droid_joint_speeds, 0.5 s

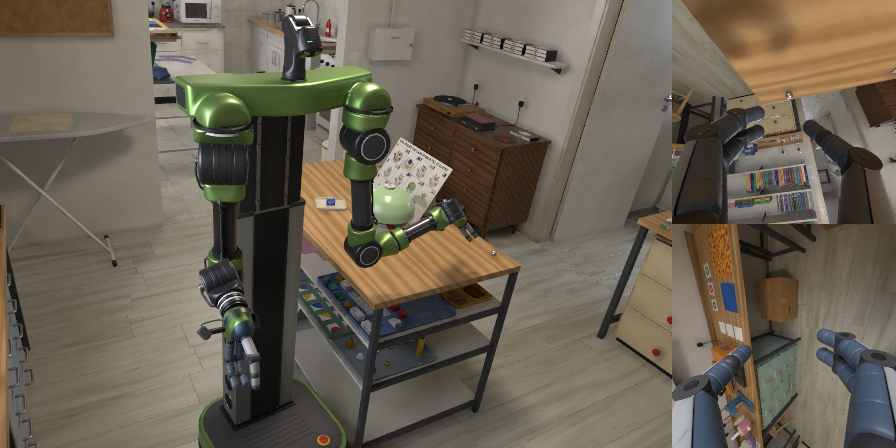R joints 26 -11 141 25 -56 155, 499 -359 268, 62 -12 -78, -78 0 -62, 72, tips 0 -45 146, 12 44 147, -12 44 147. L joints 80 0 111 -47 -64 -84, 99 766 154, 8 70 -71, -93 31 21, 42, tips 0 30 145, 12 -29 146, -12 -29 147. Torso joints 658. Base. Camera 1252 -738 1093, -71 53 -47, 56 82 9

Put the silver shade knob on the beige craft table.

[0.00, 0.00, 0.00, 0.00, 0.00, 0.00, 0.43, 0.000, 0.000, 0.000, 0.000, 0.000, 0.000, 0.000, 0.000, 0.000, 0.02, 0.59, -1.16, -0.33, 0.26, 0.60, 0.66, 0.000, 0.000, 0.000, 0.000, 0.000, 0.000, 0.000, 0.000, 0.000, 0.000, 0.000, 0.000, 0.000]
